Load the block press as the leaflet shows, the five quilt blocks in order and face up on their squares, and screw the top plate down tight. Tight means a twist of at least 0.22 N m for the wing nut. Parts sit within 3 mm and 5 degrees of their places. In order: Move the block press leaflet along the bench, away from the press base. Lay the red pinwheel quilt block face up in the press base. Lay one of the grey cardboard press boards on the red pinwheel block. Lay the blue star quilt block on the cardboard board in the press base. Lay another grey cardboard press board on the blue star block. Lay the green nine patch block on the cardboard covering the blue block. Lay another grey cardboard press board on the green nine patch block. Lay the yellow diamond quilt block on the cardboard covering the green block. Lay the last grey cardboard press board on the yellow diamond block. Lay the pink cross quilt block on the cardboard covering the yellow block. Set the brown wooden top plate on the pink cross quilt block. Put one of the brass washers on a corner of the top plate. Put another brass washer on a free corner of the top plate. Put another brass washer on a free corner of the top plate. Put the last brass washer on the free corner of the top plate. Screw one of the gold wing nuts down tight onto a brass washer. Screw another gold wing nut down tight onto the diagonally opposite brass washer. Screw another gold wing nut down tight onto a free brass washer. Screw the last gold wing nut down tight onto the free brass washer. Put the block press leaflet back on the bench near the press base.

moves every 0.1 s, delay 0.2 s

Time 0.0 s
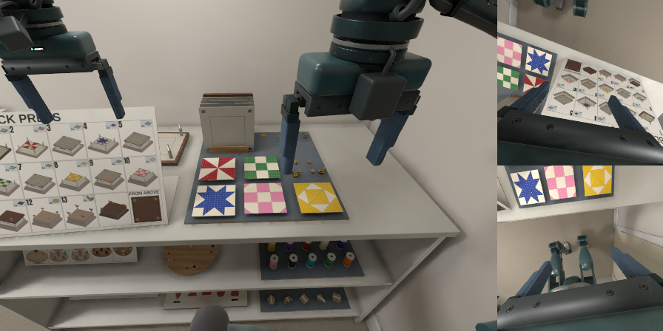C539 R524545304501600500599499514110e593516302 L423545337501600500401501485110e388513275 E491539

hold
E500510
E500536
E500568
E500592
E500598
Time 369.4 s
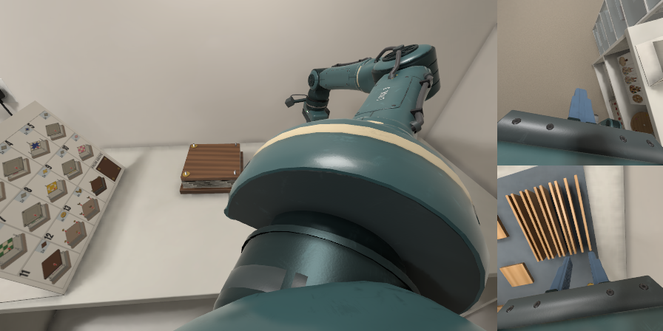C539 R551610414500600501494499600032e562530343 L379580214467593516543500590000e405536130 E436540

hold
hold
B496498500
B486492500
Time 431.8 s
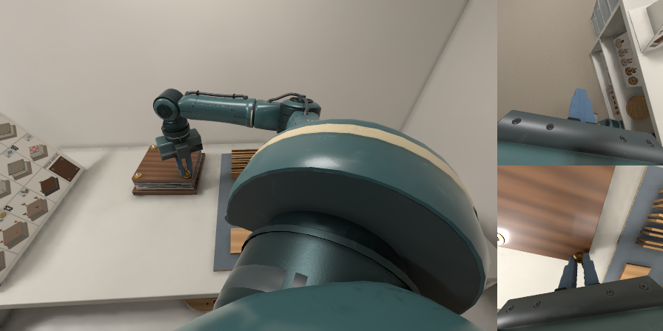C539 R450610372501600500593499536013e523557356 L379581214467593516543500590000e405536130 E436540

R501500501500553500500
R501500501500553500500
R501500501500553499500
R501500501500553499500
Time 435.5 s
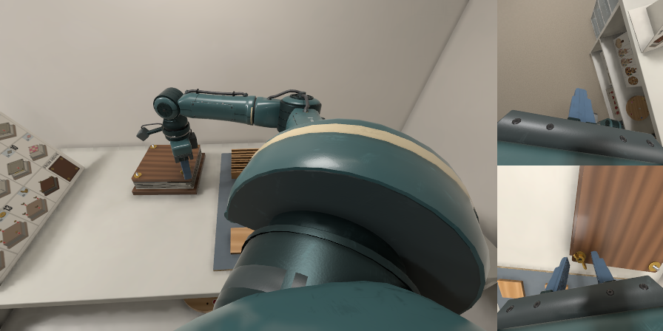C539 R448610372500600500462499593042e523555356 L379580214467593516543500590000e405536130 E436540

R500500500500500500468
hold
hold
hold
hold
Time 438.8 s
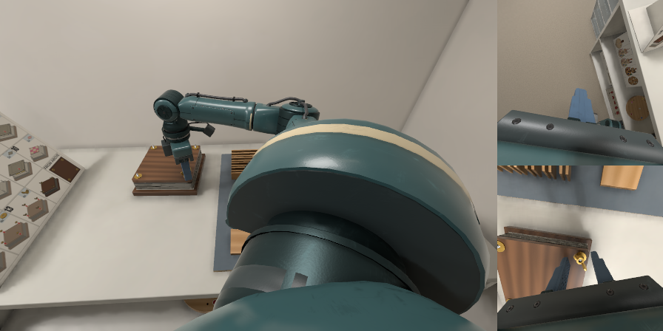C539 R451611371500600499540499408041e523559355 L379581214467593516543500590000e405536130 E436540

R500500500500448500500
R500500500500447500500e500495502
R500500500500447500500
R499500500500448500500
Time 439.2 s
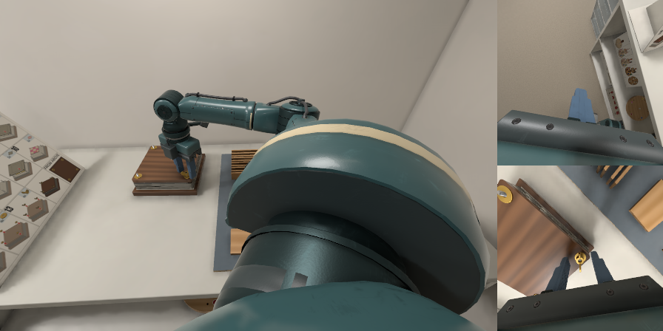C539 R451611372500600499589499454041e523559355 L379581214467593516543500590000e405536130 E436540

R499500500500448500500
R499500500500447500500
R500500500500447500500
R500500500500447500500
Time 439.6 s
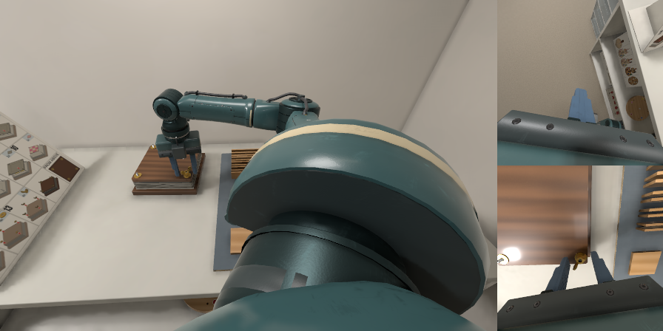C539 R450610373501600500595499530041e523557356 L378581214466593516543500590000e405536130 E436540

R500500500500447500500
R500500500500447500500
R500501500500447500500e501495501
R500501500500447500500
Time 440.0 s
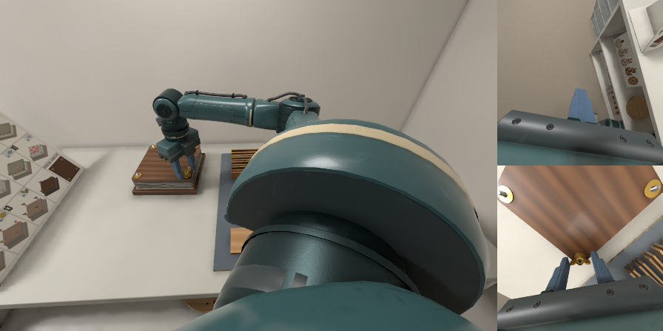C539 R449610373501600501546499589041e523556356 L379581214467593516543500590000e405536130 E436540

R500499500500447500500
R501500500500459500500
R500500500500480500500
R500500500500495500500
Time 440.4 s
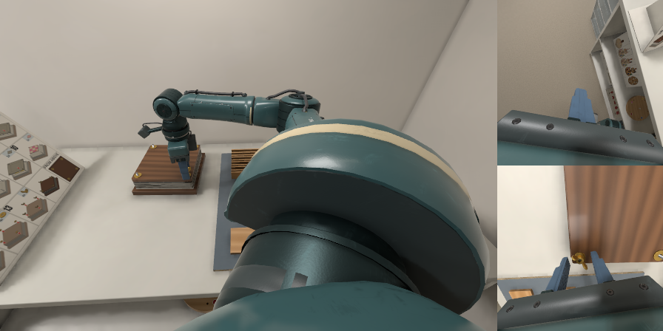C539 R448610372500600501471499596041e523555356 L379581214467593516543500590000e405536130 E436540

hold
hold
R500500500500500500469
hold
hold
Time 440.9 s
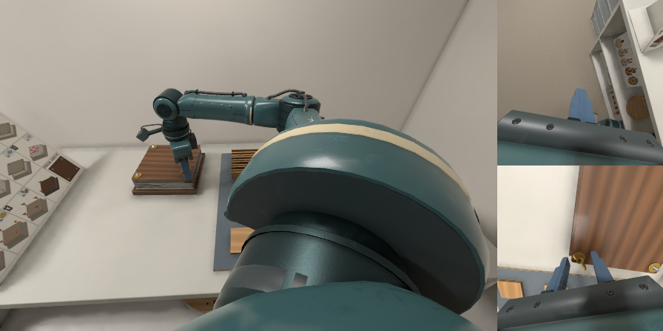C539 R448610372500600501462499592041e523555356 L379581214467593516543500590000e405536130 E436540

hold
hold
hold
R500500500500512500500
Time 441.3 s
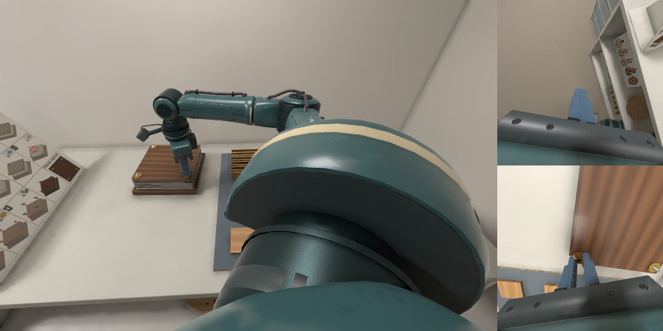C539 R448610372500600500462500592013e523555356 L378581214466593516543500590000e405536130 E436540

R500500500500533500500
R500500500500548500500
R500500500500552500500
R500500500500552500500
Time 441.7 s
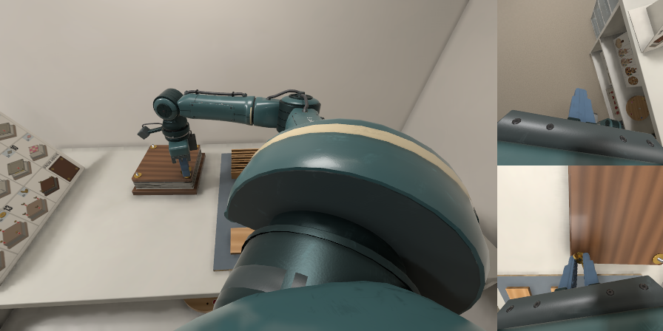C539 R449610372500600500483500599013e523555356 L379581214467593516543500590000e405536130 E436540

R500500500500553500500
R500500500500553500500
R500500500500553500500e500499500
R500500500500553500500
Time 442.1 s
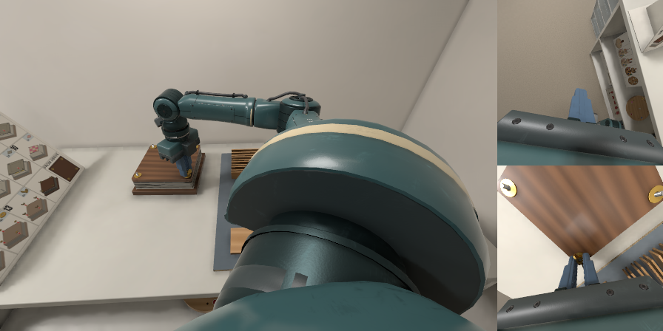C539 R449610373500600500557500582013e523556356 L379581214467593516543500590000e405536130 E436540

R500500500500553500500
R500500500500553500500
R500500500500553500500
R500500500500553500500
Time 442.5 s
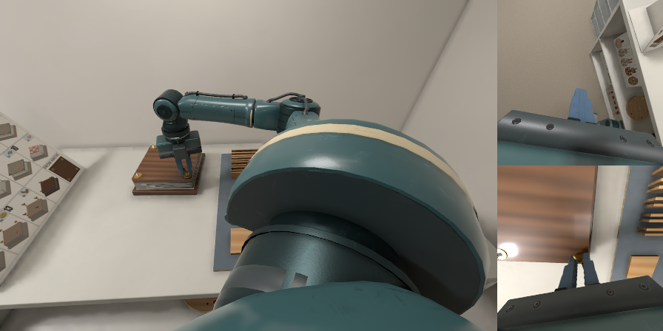C539 R450611372501600500598499518013e523557356 L379581214467593516543500590000e405536130 E436540

R500500500500553500500
R500500500500553500500e500499500
R500500501500553500500
R501500501500541500500
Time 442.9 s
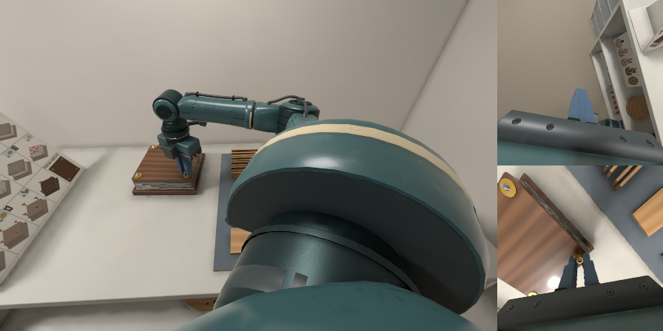C539 R451611371501600500582499443013e523558356 L379581214467593516543500590000e405536130 E436540

R501500501500521500500
R500500500500506500528
hold
R500500500
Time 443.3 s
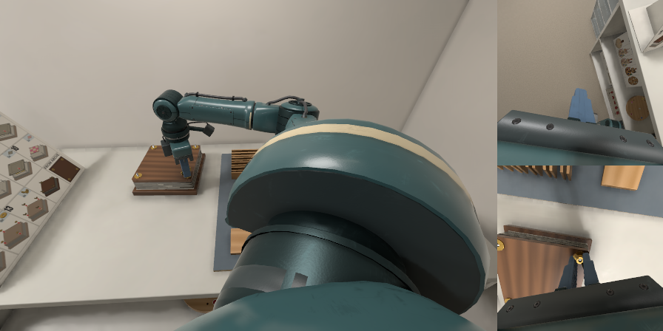C539 R451611371500600499538499408013e523558356 L379581214467593516543500590000e405536130 E436540

hold
hold
hold
R500500500500488500500
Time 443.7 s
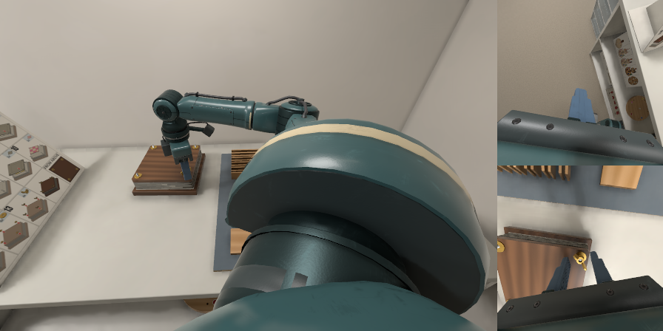C539 R450611371500600499538499407041e523558355 L379581214467593516543500590000e405536130 E436540

R500500500500467500500
R500499500500453500500
R500499500500448500500
R500500500500447500500
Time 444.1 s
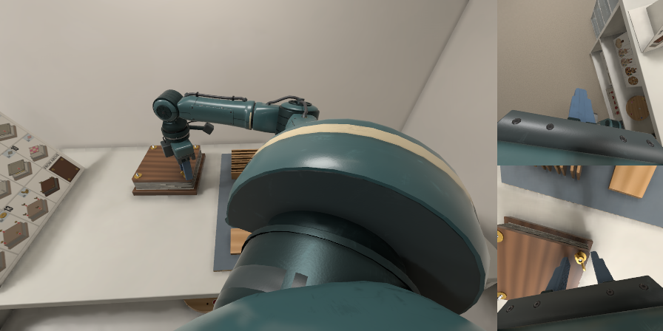C539 R451611371500600499557499418041e523558356 L379581214467593516543500590000e405536130 E436540

R500501500500447500500
R500500500500447500500
R499500500500447500500
R499500500500447500500
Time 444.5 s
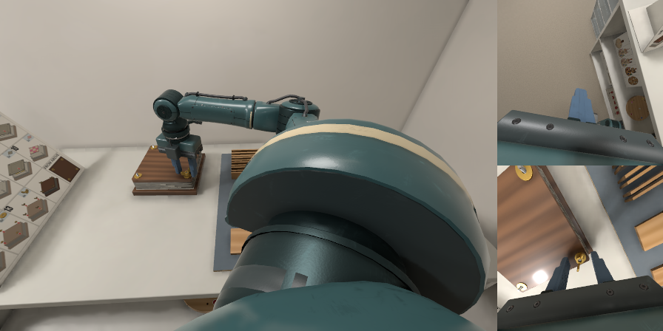C539 R451611372501600500598499482041e523558356 L379581214467593516543500590000e405536130 E436540

R500500500500448500500e500495501
R501500500500448500500
R500500499500447500500
R500501499500447500500
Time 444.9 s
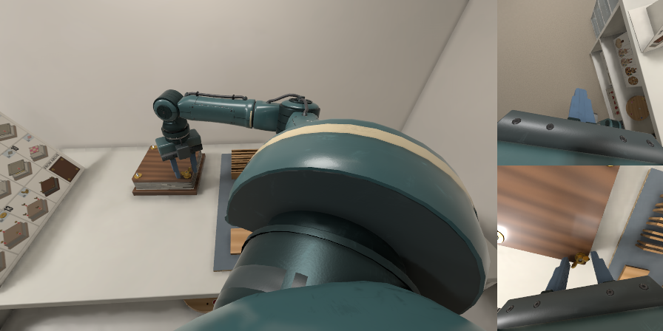C539 R450611373501600500582499557041e523557356 L379581214467593516543500590000e405536130 E436540

R500500500500447500500
R500500501500447500500
R500500501500448500500
R500500500500459500500
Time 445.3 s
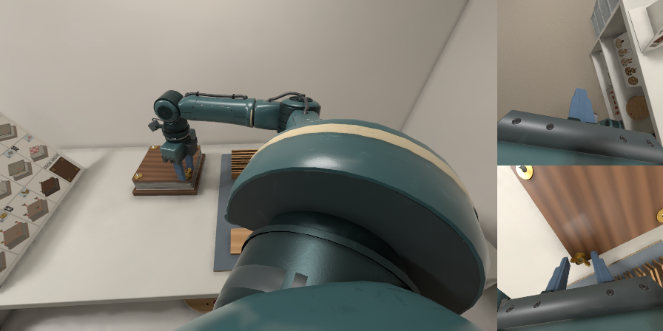C539 R449611372500600501518499598041e523556356 L379581214467593516543500590000e405536130 E436540

R500500499500480500500
hold
R500500500
R500500501500500500500
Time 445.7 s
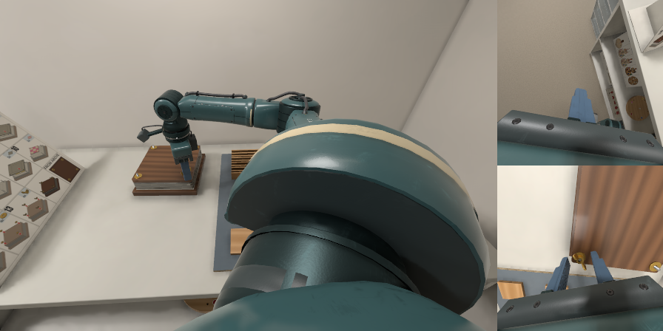C539 R448611372500600500462500593041e523556356 L379581214467593516543500590000e405536130 E436540

hold
hold
R500500499500500500469
hold
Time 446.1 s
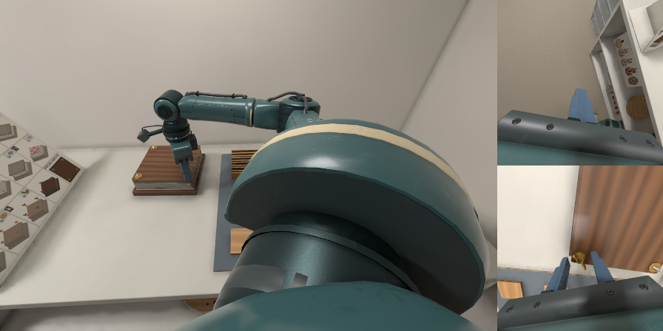C539 R448611372500600500462500592041e523556356 L379581214467593516543500590000e405536130 E436540

hold
hold
hold
hold
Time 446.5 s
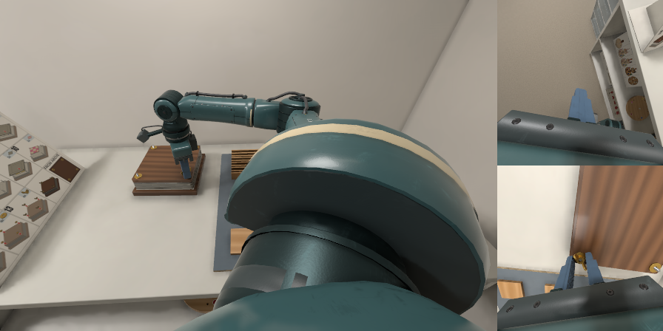C539 R448611372500600500462500592017e523556356 L379581214467593516543500590000e405536130 E436540

R500500500500512500500
R500500500500533500500
R501500500500547500500e500498501
R501500500500552500500
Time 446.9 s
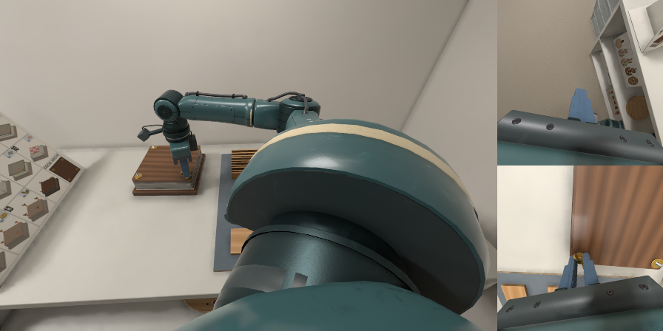C539 R448611372500600501475499597013e523556356 L379581214467593516543500590000e405536130 E436540

R501500500500553500500
R500500500500553499500
R500500500500553499500
R500500500500553500500
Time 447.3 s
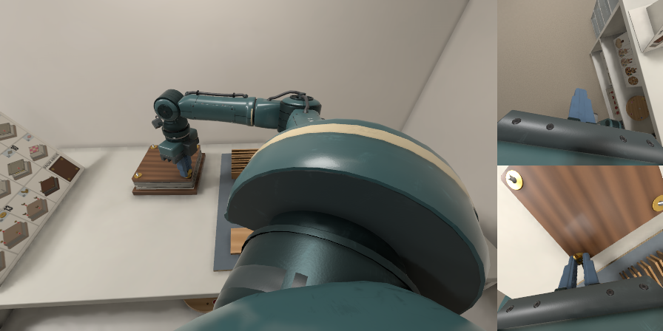C539 R449611373500600501549499587013e524556356 L379581214467593516543500590000e405536130 E436540

R500500500500553500500
R500500500500553500500
R500500500500553501500
R500500500500553500500e501499500
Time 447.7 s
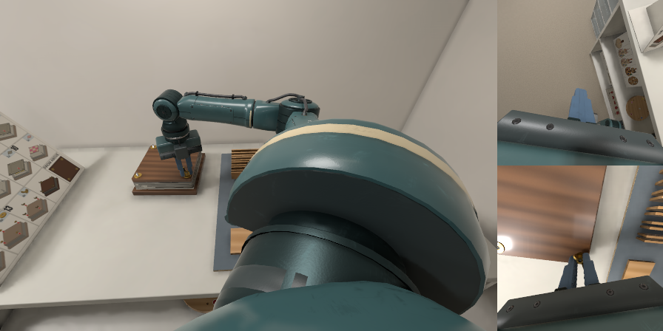C539 R450611372501600500596499527013e523557356 L378581214466593516543500590000e405536130 E436540

R500500500500553500500
R500500500500553500500
R500500500500553500500
R500499500500553500500
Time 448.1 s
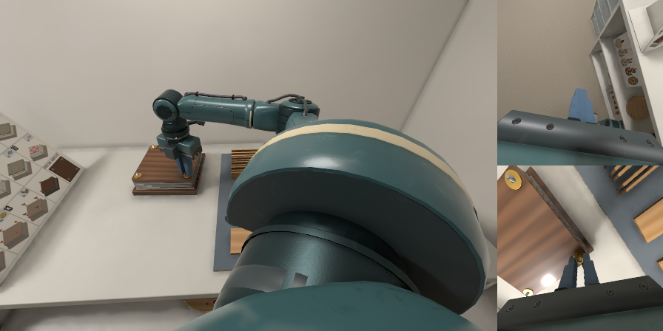C539 R451611372501600500587499451013e523557356 L379581214467593516543500590000e405536130 E436540

R500499500500541500500
R500499500500520500500
R500499500500505500528
hold
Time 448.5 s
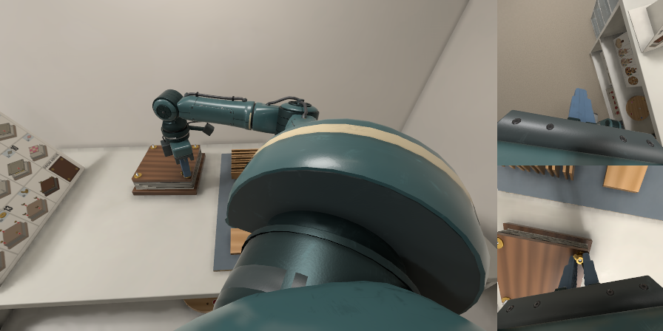C539 R451611371500600499539499408013e523559355 L379581214467593516543500590000e405536130 E436540

hold
hold
hold
hold
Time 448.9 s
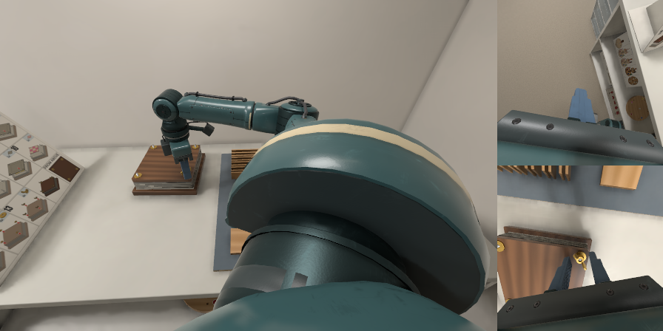C539 R450610371500600499538499408039e523559355 L379581214467593516543500590000e405536130 E436540

R500500500500489500500
R500500500500468500500
R500501500500452500500
R500501500500448500500
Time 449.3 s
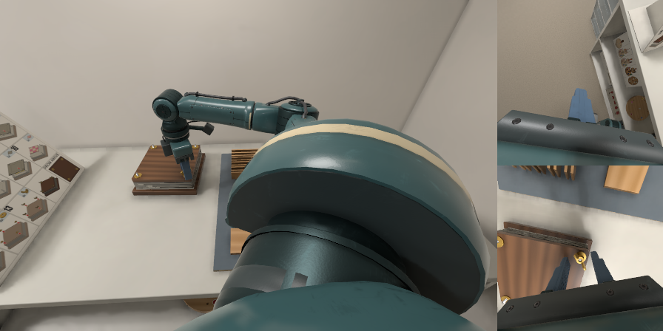C539 R451610371500600499550499413041e523559355 L379581214467593516543500590000e405536130 E436540

R500500500500447500500e502494501
R500500500500447500500
R500500500500447500500
R500500500500448500500
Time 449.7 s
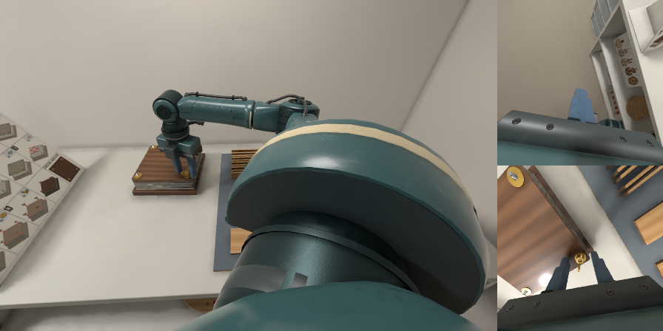C539 R451611372501600500596499473041e523558356 L378581214467593516543500590000e405536130 E436540

R500499500500448500500
R500500500500447500500
R499500500500447500500
R500500500500447500500
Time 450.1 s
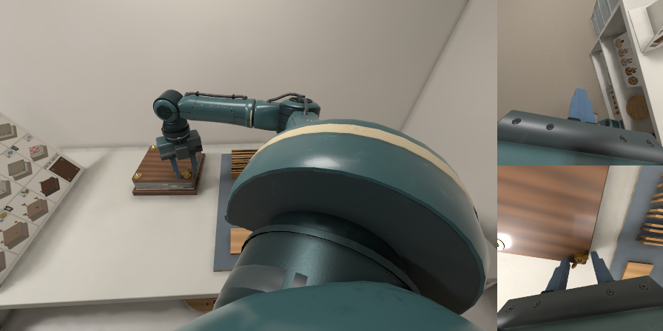C539 R450611373501600500588499548041e523557356 L379581214467593516543500590000e405536130 E436540

R500500500500448500500
R500500500500448500500
R500500500500447500500
R500500500500447500500e499496501
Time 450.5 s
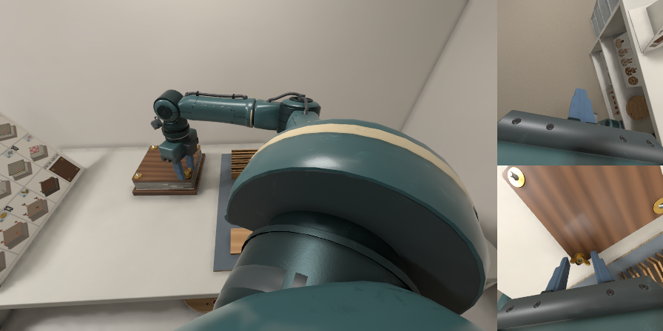C539 R449611373500600501528499596041e523556356 L379581214467593516543500590000e405536130 E436540

R500500500500459500500
R500500500500479500500
hold
hold
